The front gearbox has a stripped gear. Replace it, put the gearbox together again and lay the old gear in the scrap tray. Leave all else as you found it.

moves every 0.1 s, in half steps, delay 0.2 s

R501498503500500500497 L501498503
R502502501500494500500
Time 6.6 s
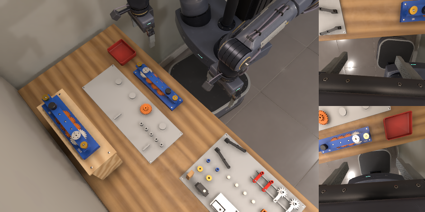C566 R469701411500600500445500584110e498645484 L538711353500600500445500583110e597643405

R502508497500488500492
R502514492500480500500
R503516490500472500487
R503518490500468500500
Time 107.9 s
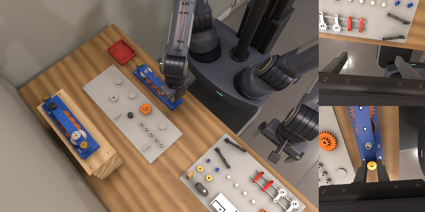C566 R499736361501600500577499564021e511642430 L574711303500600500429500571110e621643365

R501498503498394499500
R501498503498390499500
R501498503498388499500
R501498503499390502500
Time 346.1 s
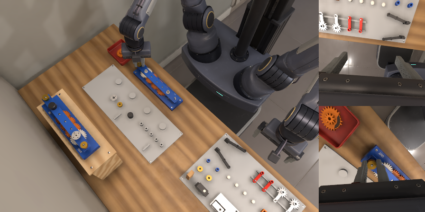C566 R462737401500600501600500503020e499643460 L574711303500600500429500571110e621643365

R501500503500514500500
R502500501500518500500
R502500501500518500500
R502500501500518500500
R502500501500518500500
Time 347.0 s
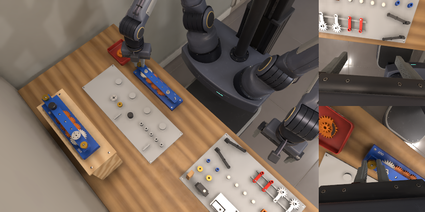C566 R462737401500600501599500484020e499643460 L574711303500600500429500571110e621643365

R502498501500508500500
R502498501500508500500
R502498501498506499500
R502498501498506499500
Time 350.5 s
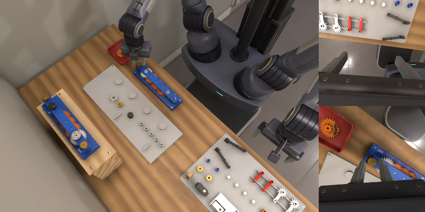C566 R461733400499600501600501494030e500643461 L574711303500600500429500571110e621643365

R488500477500434500500
R486500476500434500505
R486498476498436499497
R488498477498436499500
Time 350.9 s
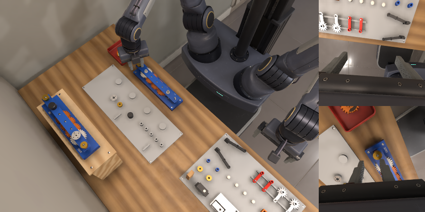C566 R458732395499600501591500540035e497644456 L574711303500600500429500571110e621643365

R489500475500434500500
R489500475500434500500
R486500476500434500500
R486500476497434501500
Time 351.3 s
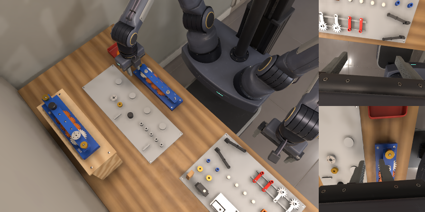C566 R456733390500600501563500578032e493645452 L574711303500600500429500571110e621643365

R487502474497434501500
R488504472500434500500
R485506470500434500500
R483510469500434500500
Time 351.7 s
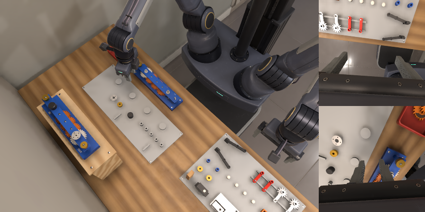C566 R453733384500600500520500598032e489647448 L574711303500600500429500571110e621643365

R485510470500434500500
R487510470500436500500
R486510469499434502500
R484510468499434502500
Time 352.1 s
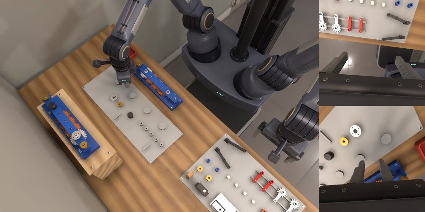C566 R449736376500600500467500595032e484650442 L574711303500600500429500571110e621643365

R484510468500434500500
R486510469500434500500
R487510467500434500500
R487510467499436502500
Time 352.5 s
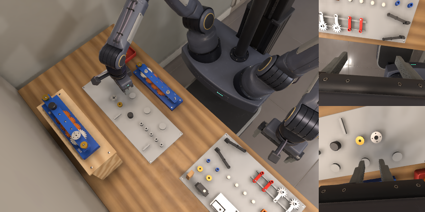C566 R446738370500600500431500573032e479654437 L574711303500600500429500571110e621643365

R486510469499436502500
R486510469500436500500
R486512471500434500500e470530480
R490520478500434500500
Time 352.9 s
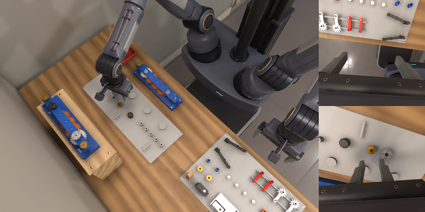C566 R443740363500600500406500534032e474659432 L574711303500600500429500571110e621643365

R494524487497444501500
R499526495497458501500
R502522501500476500500
R501518503500490500500
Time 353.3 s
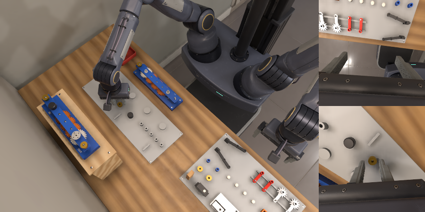C566 R441745359500600499400500494032e469664430 L574711303500600500429500571110e621643365

R499512502
R499508502
R502504501
hold
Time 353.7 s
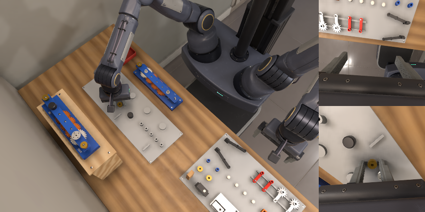C566 R441748360500600499401500489032e468665429 L574711303500600500429500571110e621643365

R502500501
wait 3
R501498503500500500495
R499496502500500500485
hold
hold
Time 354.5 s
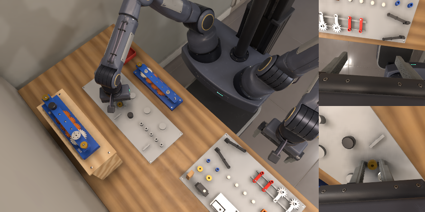C566 R441748360500600499401500490032e468665429 L574711303500600500429500571110e621643365

hold
hold
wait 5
R501484503500486500500
R503470502500472500500
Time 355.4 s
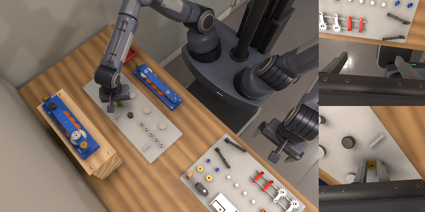C566 R441748360500600499401500490021e468665429 L574711303500600500429500571110e621643365

R509462501500460500500
R518466501500452500500
R527474502500448500500
R534484501500446500500
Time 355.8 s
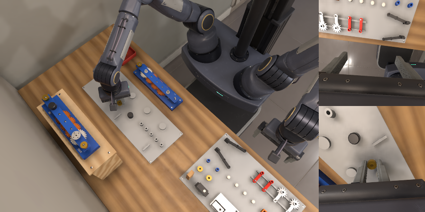C566 R442743359500600499405500468021e469664431 L574711303500600500429500571110e621643365

R537488500500446500500
R539488500500446500500
R538488501500448500500
R538490501500446500500
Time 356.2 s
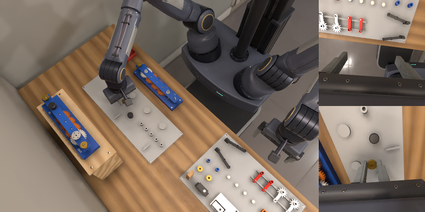C566 R450739359500600500427500431021e470662433 L574711303500600500429500571110e621643365

R538488501500446500500
R537488500500446500500
R538488501500448500500
R538490501500448500500
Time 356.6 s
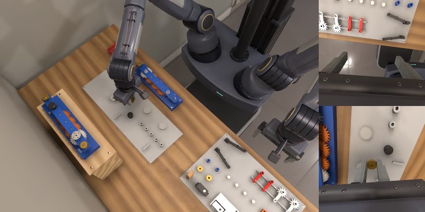C566 R458737359500600500460500408021e471661435 L574711303500600500429500571110e621643365

R538490501500446500500
R537488500500446500500e497504505
R537488500498448499500
R538488501498446499500
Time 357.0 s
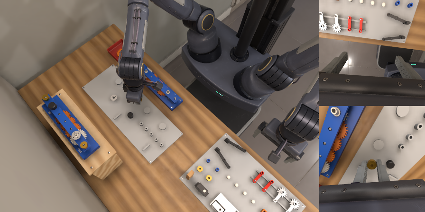C566 R465735359500600500492500400021e471660436 L574711303500600500429500571110e621643365

R540488502500446500500
R538488501500446500500
R537488500500448500500
R537488500500446500500
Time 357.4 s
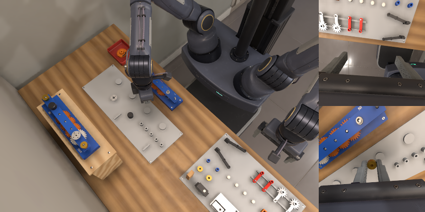C566 R473733359500600500535500406021e471660436 L574711303500600500429500571110e621643365

R538490501500446500500
R540490502500448500500
R546492504500448500500
R554492506500446500500
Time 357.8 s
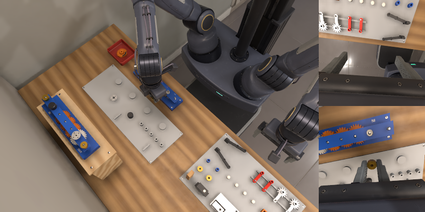C566 R480731359500600500565500424021e472660436 L574711303500600500429500571110e621643365

R564496509500446500500
R567500511500450500500
R555502509500462500500e496504491
R538502506501474498500
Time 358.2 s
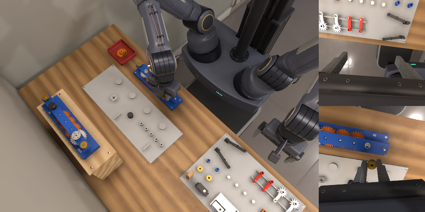C566 R492730360500600500589500454021e472660435 L574711303500600500429500571110e621643365

R519504504501486498500
R505508503
R501508503
R499506502
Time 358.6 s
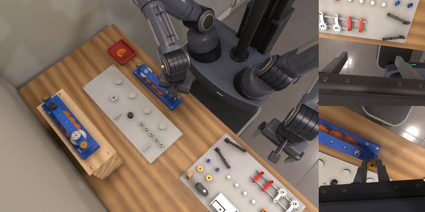C566 R499731361500600501595500470021e472661433 L574711303500600500429500571110e621643365

hold
hold
hold
R502500501
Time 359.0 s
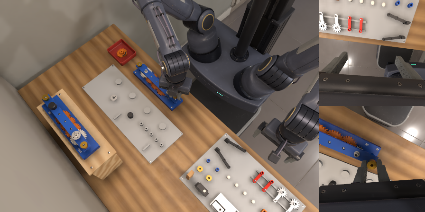C566 R499732361500600501595500470021e471661433 L574711303500600500429500571110e621643365

hold
R500502500
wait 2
R501502503
hold
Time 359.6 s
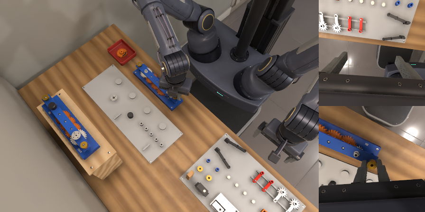C566 R499733361500600501595500470021e471661433 L574711303500600500429500571110e621643365

R501504503
R502504501
R502504501
R502504501
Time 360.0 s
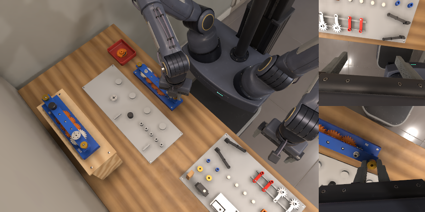C566 R499734361500600501595500470021e471661433 L574711303500600500429500571110e621643365

hold
R501504503
R501504503
R499504502
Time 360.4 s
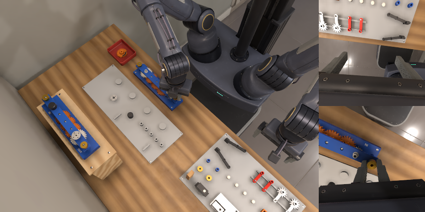C566 R499735361500600501595500470021e471662432 L574711303500600500429500571110e621643365

R500502500
R502504501
R501504503
hold
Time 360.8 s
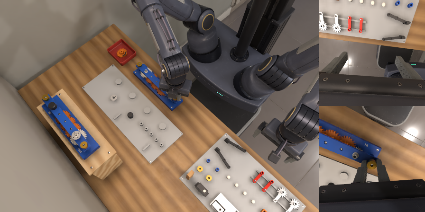C566 R499736361500600501595500470021e471662432 L574711303500600500429500571110e621643365

R502498501
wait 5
R502500501500546500500
R502500501500592500500
R502500501500614500500
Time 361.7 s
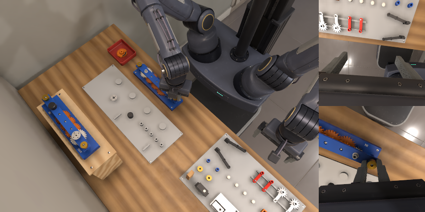C566 R499736361500600501591500459021e472661432 L574711303500600500429500571110e621643365

R501500503500614500500
R501500503499618502500
R501500503499614502500
R502500501500616500500
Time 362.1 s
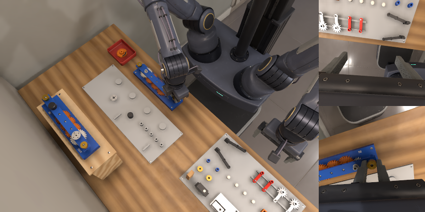C566 R499736361500600500522500403021e478656433 L574711303500600500429500571110e621643365

R502500501500616500500
R502500501500616500500
R502500501500616500500
R502500501500614500500
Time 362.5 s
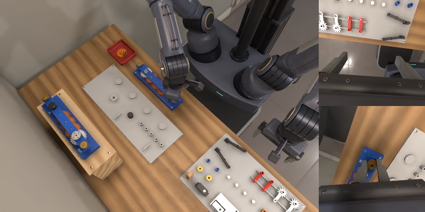C566 R499736361500600500443500418021e484652433 L574711303500600500429500571110e621643365

R502500501500616500500e517490498
R502500501500616500500
R502500501500616500500
R502500501500614500500
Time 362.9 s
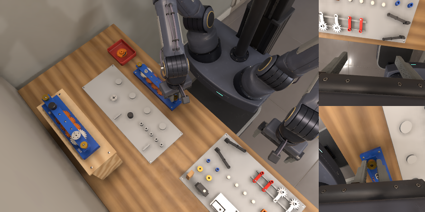C566 R499736361500600500403500477021e488649433 L574711303500600500429500571110e621643365

R502500501500614500500
R502500501500614500500
R502500501500616500500
R502500501500614500500
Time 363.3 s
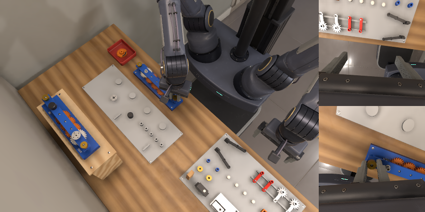C566 R499736361500600500417500556021e493647433 L574711303500600500429500571110e621643365

R502500501500614500500
R502500501500614500500
R502500501500616500500
R502500501500614500500
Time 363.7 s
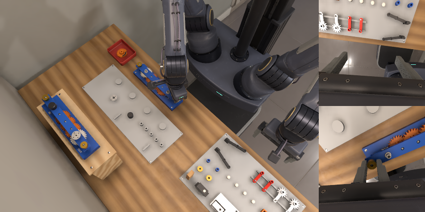C566 R499736361500600500496500600021e498645432 L574711303500600500429500571110e621643365

R502500501500616500500
R502500501502614501500
R502500501502608501500
R502500501500568500500
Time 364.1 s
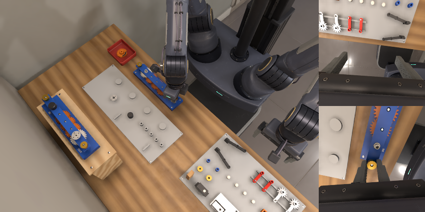C566 R499736361500600501563500577021e503644431 L574711303500600500429500571110e621643365

hold
hold
hold
R502500501500500500515
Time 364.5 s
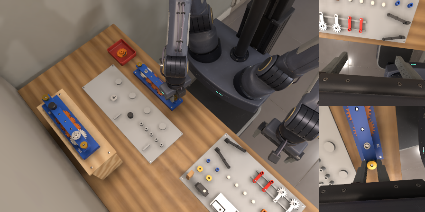C566 R499736361500600501584500555021e505643431 L574711303500600500429500571110e621643365

R502500501500500500509
hold
hold
hold
hold
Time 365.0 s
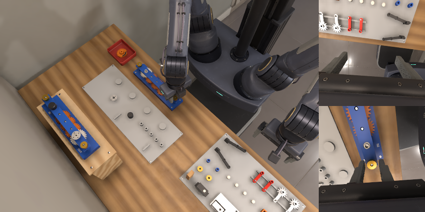C566 R499736360500600501584500554030e505643430 L574711303500600500429500571110e621643365

R501498503500474500500e488502505
R501498503500430500500
R498498503500398500500
R499498502498384499500
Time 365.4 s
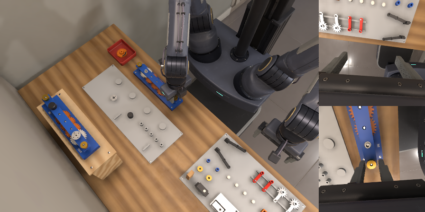C566 R499736361500600501570499571030e503644431 L574711303500600500429500571110e621643365

R499500502498384499500
R499500502500386500500
R501500503500384500500
R501498503500384500500
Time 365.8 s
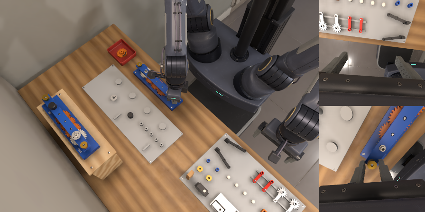C566 R499736361500600500495500600030e498645432 L574711303500600500429500571110e621643365

R501498503500386500500
R499498502500384500500
R499500502500384500500
R501500503500384500500
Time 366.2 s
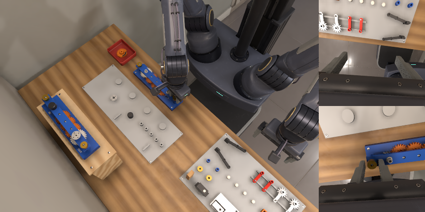C566 R499736361500600500423500564030e494647433 L574711303500600500429500571110e621643365

R501500503500386500500
R501498503500386500500e469514501
R501498503500384500500
R499500502500384500500
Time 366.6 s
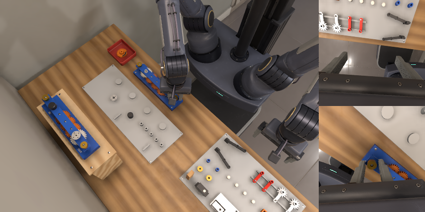C566 R499736361500600500401500486030e489649433 L574711303500600500429500571110e621643365

R502500501500386500500
R502498501500386500500
R501498503500384500500
R501500503500386500500
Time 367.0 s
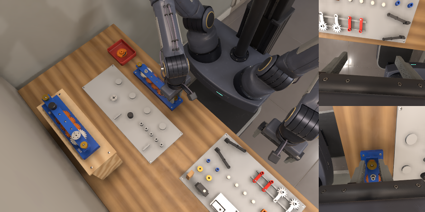C566 R499736360500600500444500417030e484652433 L574711303500600500429500571110e621643365

R501500503500384500500
R500498500500384500500
R499498502500386500500
R499500502500386500500
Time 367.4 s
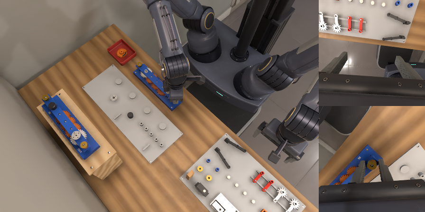C566 R499736361500600500523500403030e478655433 L574711303500600500429500571110e621643365

R501500503500384500500e467528497
R501500503500386500500
R501498503500410500500
R502498501500456500500
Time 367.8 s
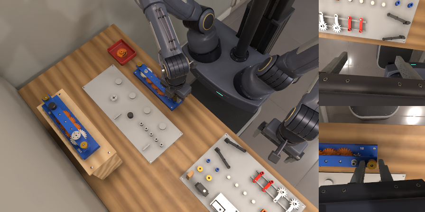C566 R499736361500600501588500452030e472661432 L574711303500600500429500571110e621643365

hold
hold
hold
R501500503500500500487
